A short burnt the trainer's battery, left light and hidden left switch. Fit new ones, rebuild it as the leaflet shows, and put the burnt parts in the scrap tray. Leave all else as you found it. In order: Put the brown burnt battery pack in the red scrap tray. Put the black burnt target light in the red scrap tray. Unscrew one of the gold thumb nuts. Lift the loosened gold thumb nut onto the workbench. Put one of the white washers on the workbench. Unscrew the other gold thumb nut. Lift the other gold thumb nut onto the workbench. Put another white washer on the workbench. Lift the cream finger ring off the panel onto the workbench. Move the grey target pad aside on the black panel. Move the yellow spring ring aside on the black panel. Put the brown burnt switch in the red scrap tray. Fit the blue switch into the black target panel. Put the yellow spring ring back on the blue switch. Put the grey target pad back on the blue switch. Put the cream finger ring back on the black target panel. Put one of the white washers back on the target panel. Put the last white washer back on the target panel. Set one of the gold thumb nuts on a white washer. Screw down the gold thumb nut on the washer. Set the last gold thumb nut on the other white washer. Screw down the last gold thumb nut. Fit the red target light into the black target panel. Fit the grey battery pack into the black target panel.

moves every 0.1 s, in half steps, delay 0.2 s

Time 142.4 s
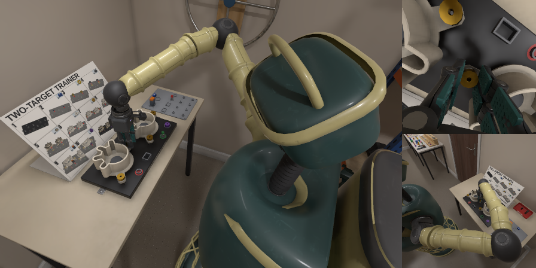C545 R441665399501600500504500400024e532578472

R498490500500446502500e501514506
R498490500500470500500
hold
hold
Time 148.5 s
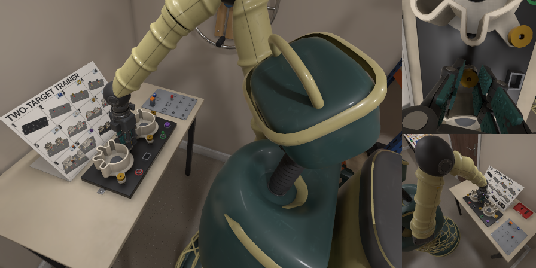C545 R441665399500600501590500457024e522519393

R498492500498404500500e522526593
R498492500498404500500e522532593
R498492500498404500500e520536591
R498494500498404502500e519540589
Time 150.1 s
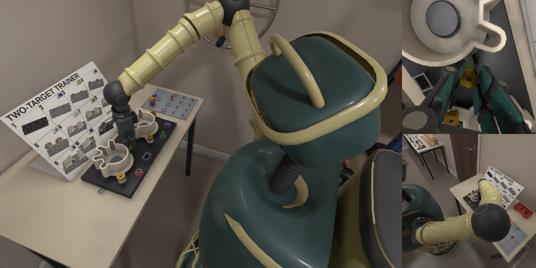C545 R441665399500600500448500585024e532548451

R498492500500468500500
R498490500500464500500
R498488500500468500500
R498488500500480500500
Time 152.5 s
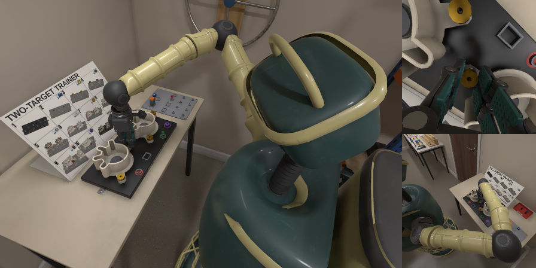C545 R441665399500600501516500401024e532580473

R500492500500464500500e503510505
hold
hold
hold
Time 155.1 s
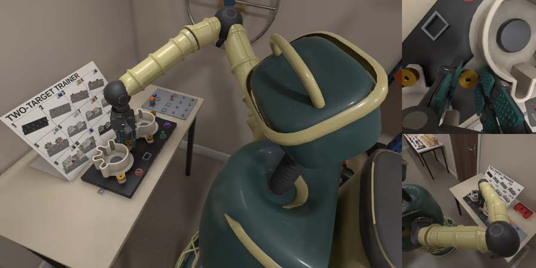C545 R441665399500600500401500488030e532565465

R500498500500598500500
R500498500500598498500e496456463
R500498500500598498500
R500500500500598500500e498454455
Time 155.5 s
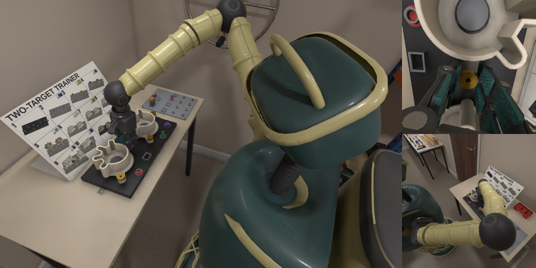C545 R441666399500600500420500561030e532555458

R500498498500598500500
R500498498500598500500e495452446
R500498498502596500500
R500500500500596500500e493452438
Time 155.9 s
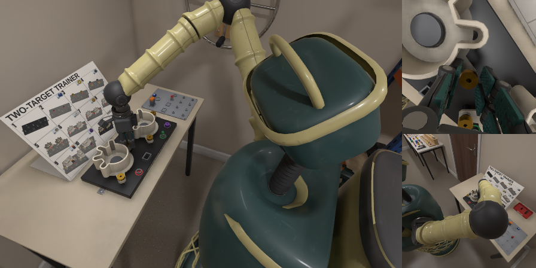C545 R441666399500600499484501599030e532545448

R500498500500598500500e491456437
R500498500500598500500
R500498498500598500500e487456423
R500500498500598500500
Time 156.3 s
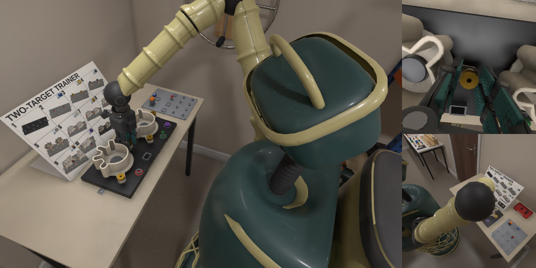C545 R441665399500600500556500583031e530534434

R498500500500598500500e484464418
R500498500500598498500
R500498500500598498500e485472414
R500498500502598500500
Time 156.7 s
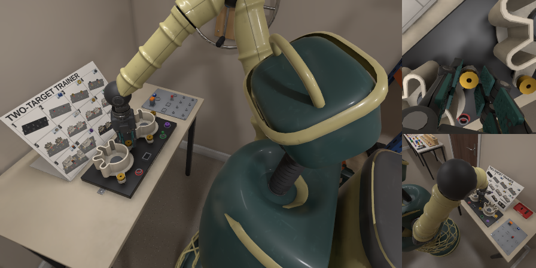C545 R441666399500600500598500521031e527525416

R500500500502596500500e483478414
R500500500500594500500
R500500500500580500500
R500500500500562500500
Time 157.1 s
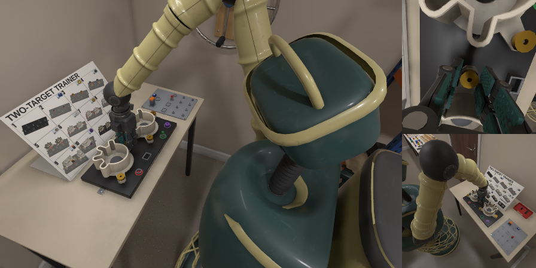C545 R441665399500600500581500441030e522519393

R500498498500534500500e495498473
hold
R498500500500500500500
R498500500500500500470
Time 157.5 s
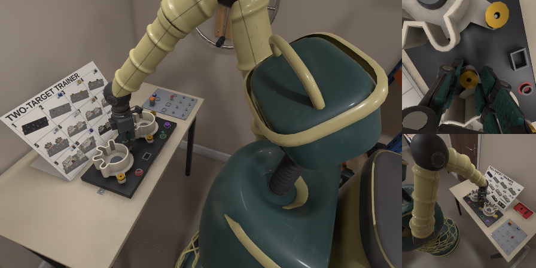C545 R441665399500600500553500415030e520518385

hold
hold
R498500500
hold
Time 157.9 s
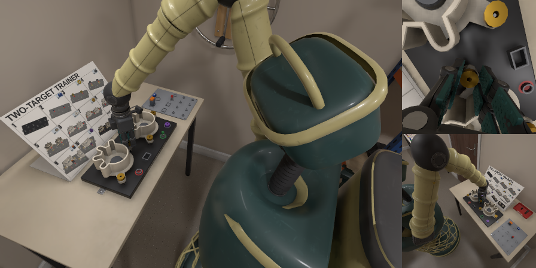C545 R441665399500600500552499415025e520518385

hold
R498496500502482500500
R498492500502466500500
R498492500500454502500
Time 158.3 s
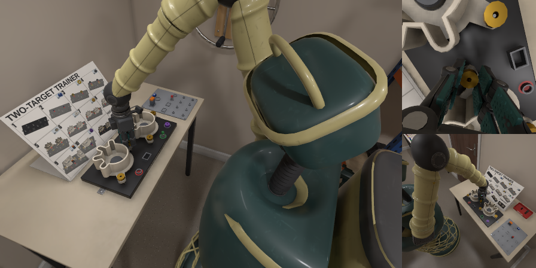C545 R441665399500600500553500415024e520518385

R498492500500444502500e518504558
R498492500500426502500e521508573
R498492500500412500500e523514585
R498492500498406500500
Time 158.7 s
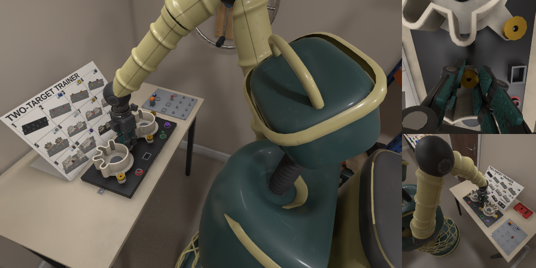C545 R441665399500600501586500449024e523519397

R498492500498404502500
R498492500498404500500e522530591
R498492498498404500500e520536593
R498492498498404500500e518538591
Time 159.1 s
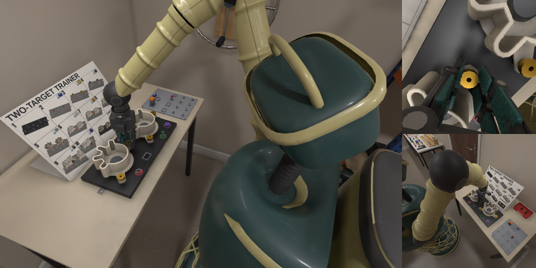C545 R441665399500600501600500510024e526523410

R498492500498404500500e517542586
R498492500498404502500e518546582
R498492500498404502500e517548578
R498492500498404500500e513550575
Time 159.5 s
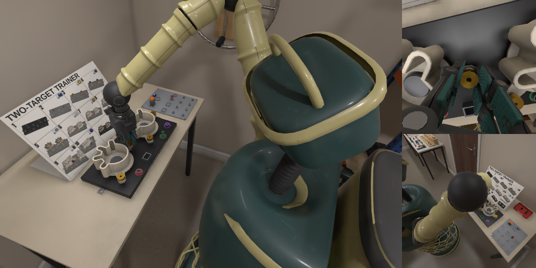C545 R441665399500600501567499574024e529531428

R498492500498404500500e512552571
R498494500498404502500e511550563
R498494500498406502500
R498494500498420502500e508542546
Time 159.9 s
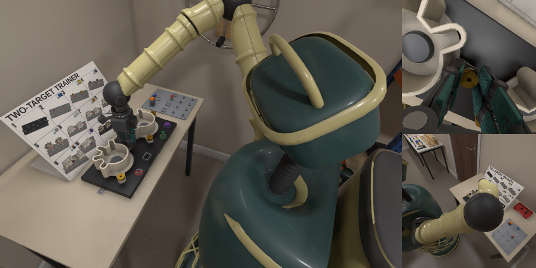C545 R441665399501600501501499600024e531542444

R498494500500440502500
R498494500500466500500
Re504512513
hold
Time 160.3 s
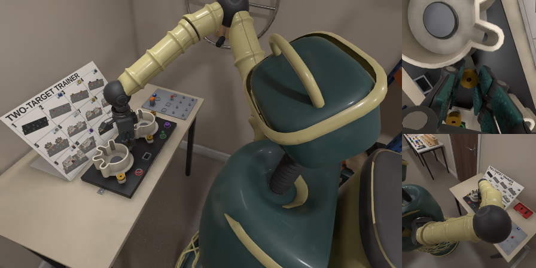C545 R441665399500600500449500586024e532550453

hold
R498492500500484502500
R498492500500468502500
R498492500500456500500
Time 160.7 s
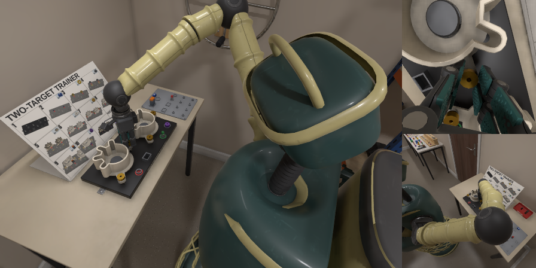C545 R441665399500600500446500584024e532551454

R498492500500444500500
R498492500498426500500e504536533
R498492500498412500500e504544537
R498492500498406502500e504546535
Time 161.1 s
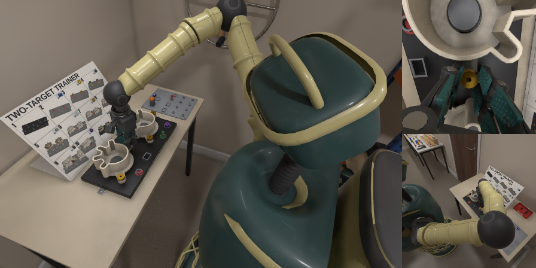C545 R441665399500600500418500558024e532555457

R498492500500404502500e503542531
R498492500500404500500e503538527
R498492500500404500500e502538525
R498492500498404502500e502536523
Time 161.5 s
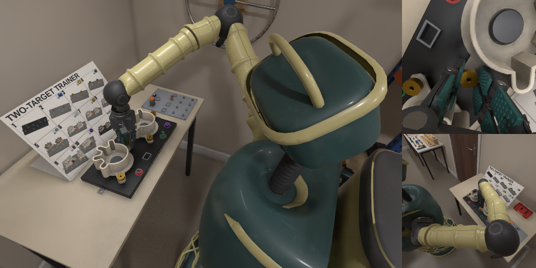C545 R441665399500600500401500490024e532564465

R498492500498404502500e502532521
R498492500500404500500e501532518
R498492500500404502500e503532519
R498494500500406502500e501532516
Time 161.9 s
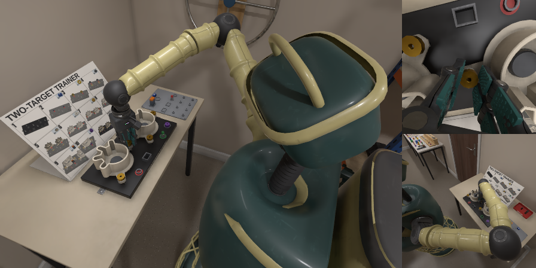C545 R441665399501600500433500426024e532572470

R498494500500406500500
R498494500500404500500e500528514
R498494500500406502500
R498494500500420502500e502524513
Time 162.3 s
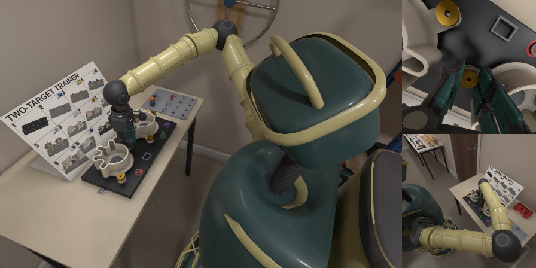C545 R441665399501600500499500400024e532579473

R498494500500438500500
R498494500500466500500
hold
hold
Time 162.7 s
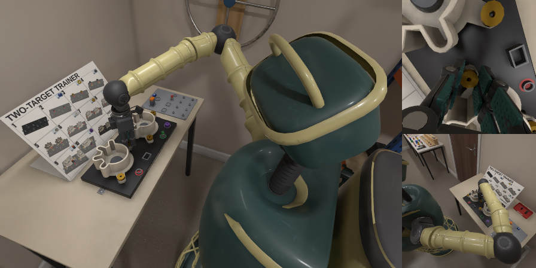C545 R441665399500600500551500414024e531585475

R498498500
R498500500500500500514
R498500500500500500506
hold
hold
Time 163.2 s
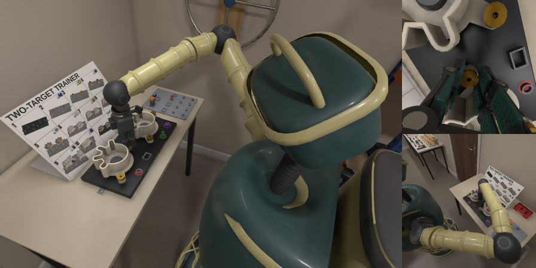C545 R441665399500600500552500415028e531585475

R500500498500504500500
R500500500500524500500
R500500500500552500500e503490496
R500500498500576500500
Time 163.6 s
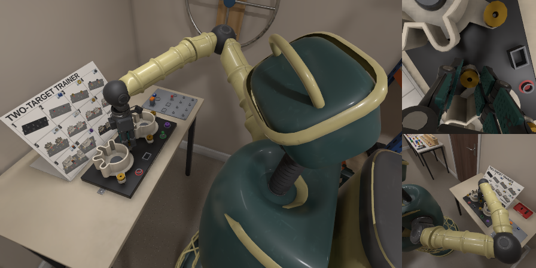C545 R441665399500600500549500413030e531585475

R500500498500592500500e504474491
R500498498500600500500
R500498498500600500500e502470486
R500500500502600500500
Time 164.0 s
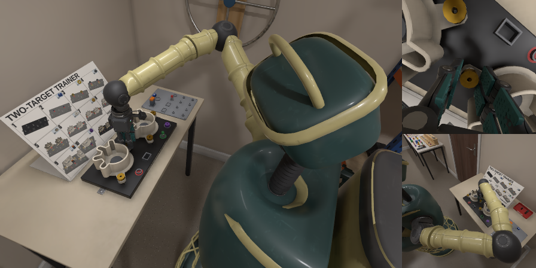C545 R441665399500600500490500401030e532581474

R500500500500600500500e503468484
R500498498500600500500
R500498500500600500500e502466480
R498498500500600500500
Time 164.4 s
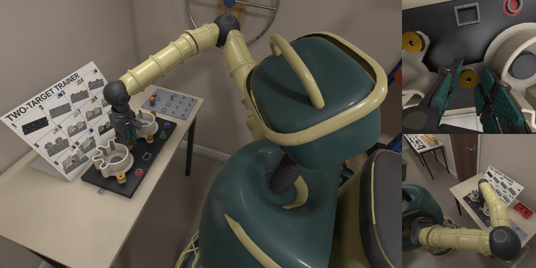C545 R441665399500600500423500436030e532573470

R500500500500600500500e500464478
R500498498500602500500
R500498498500602500500e499460471
R500498498502600500500
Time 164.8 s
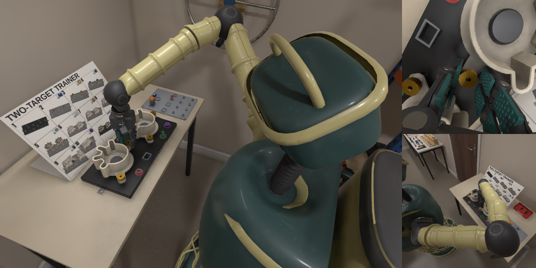C545 R441665399500600500400500508030e532565465

R500498500500600500500e500458465
R500498500500600500500
R500500500500600500500e497454459
R500498498500600500500
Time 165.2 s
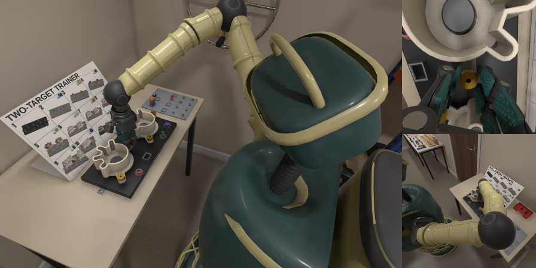C545 R441665399500600500442500582030e532553456

R500498498500600500500e497452451
R500498500500600500500
R500500500500600500500e492452440
R500500498500600500500
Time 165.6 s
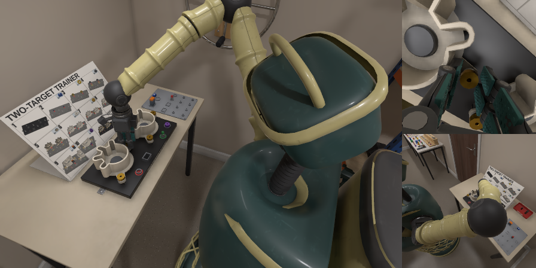C545 R441665399500600500506500600030e532545448

R500500498500600500500e490452431
R500498500500600500500
R498498500500600500500e487456423
R498500498500600500500
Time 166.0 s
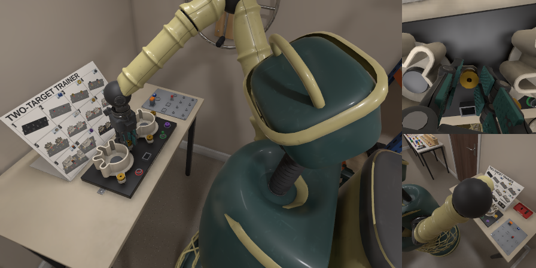C545 R441665399500600500575500567031e530534433

R500500500500600500500
R502498500500600500500e485468414
R500498500500600500500
R500500500500600500500e481478413
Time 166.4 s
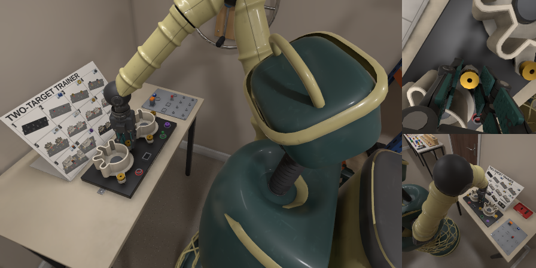C545 R441665399500600500600500495030e527524415

R500498498500596500500
R500500498500582500500
R500500500500562500500e488494445
R500500500500534500500
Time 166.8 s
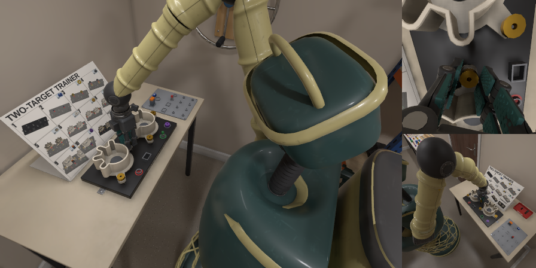C545 R441665399500600500570500428030e523519396

hold
hold
R498500500500500498470
hold
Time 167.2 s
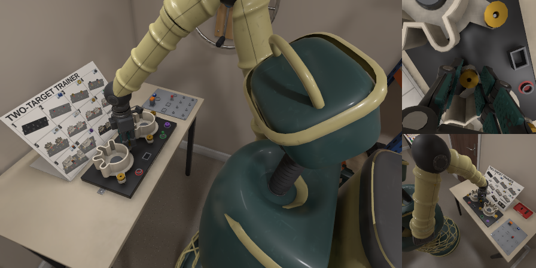C545 R441665399500600500552500415030e522518388

hold
hold
hold
hold
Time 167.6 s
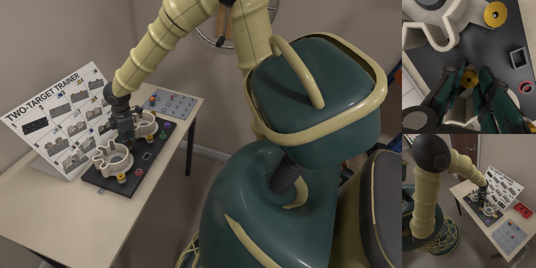C545 R441665399501600500552500414024e521518388

R498494500500482502500
R498490500500466502500
R498488500500454500500e517502544
R498488500500442502500e518504558
R498488500500424502500e523510573
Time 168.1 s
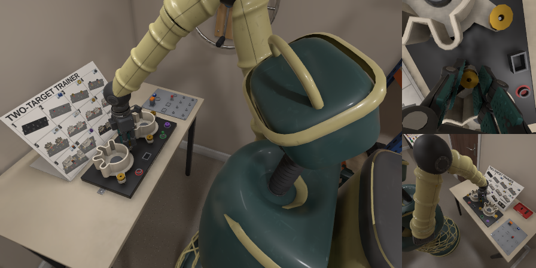C545 R441665399500600500562500421024e522519390

R498488500500406502500e525518588
R498490500498400502500e526524594
R498490500498400500500e524530596
R498490500500400500500e524534596
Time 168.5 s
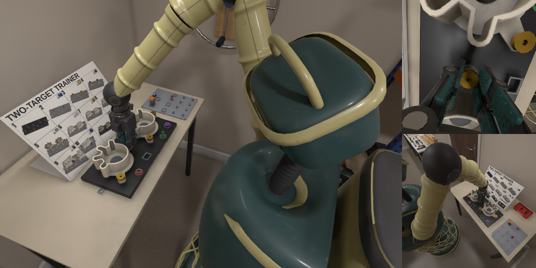C545 R441665399500600501594500467024e525521405

R498490500498400500500e522538593
R498490500498400500500e521542589
R498490500498402502500e519546585
R498490500498402502500e516548580
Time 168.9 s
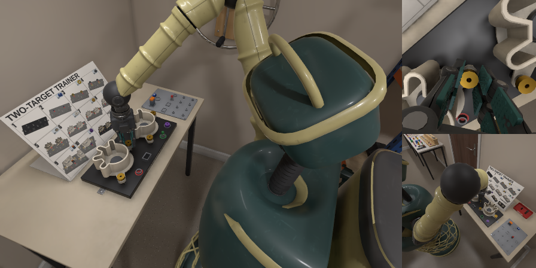C545 R441665399501600501591499541024e529529424

R498490500498400500500e515550576
R498490500498400500500e514552572
R498490500500402502500e513552565
R498490500500402502500e510550559
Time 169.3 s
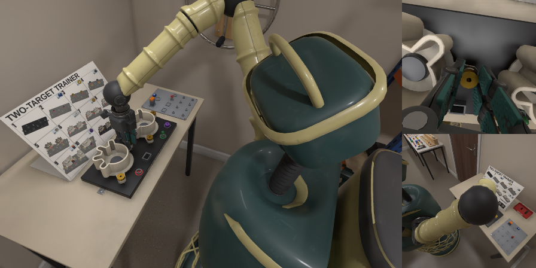C545 R441665399501600500538499593024e531539441

R498490500498400502500e509550552
R498490500498400502500e508548548
R498490500500402500500e506548544
R498490500500402500500e505548541
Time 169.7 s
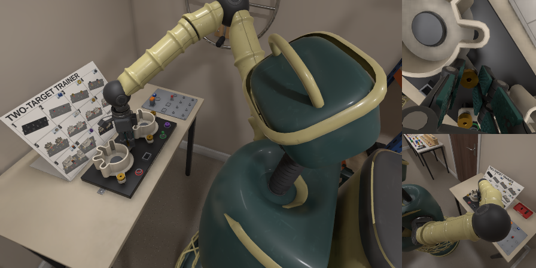C545 R441665399500600500455500589024e532553456

R498490500498400502500e505544538
R498490500498400502500e505540531
R498492500500400500500e501542529
R498492500500402500500e503542529
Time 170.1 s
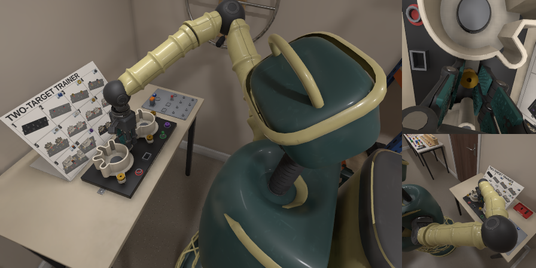C545 R441665399500600500410500543024e533560462

R498492500500402500500e502538525
R498492500500400500500e502534523
R498492500498400500500e502534523
R498492500500400500500e499532518
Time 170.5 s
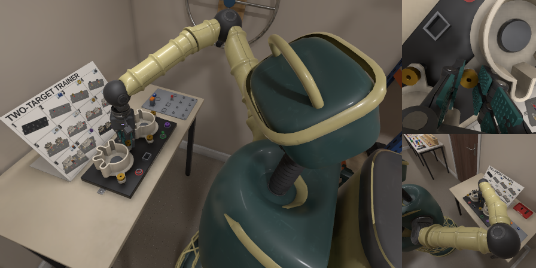C545 R441665399500600500405500470024e532569468

R498492500500400502500e503532519
R498492500500402502500e501532516
R498492500500402500500e498530514
R498492500500400500500e500528514
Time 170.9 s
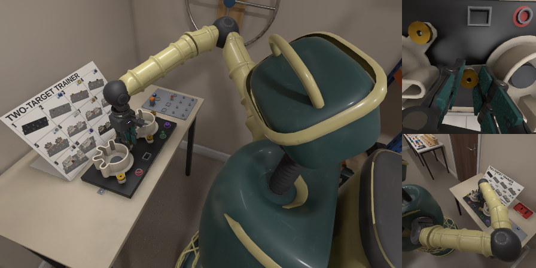C545 R441665399500600500452500412024e532577472

R498492500500404502500e500526512
R498492500500418500500e500522510
R500498500500436500500
R500502498500464500500
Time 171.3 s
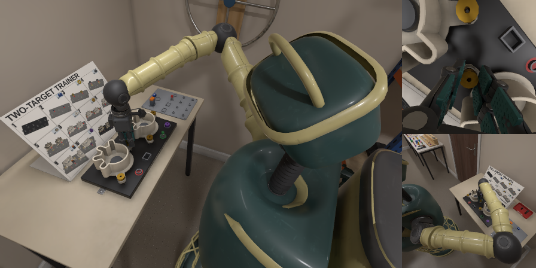C545 R441664399500600500525500403024e532583475

R500500498
hold
hold
R500494500
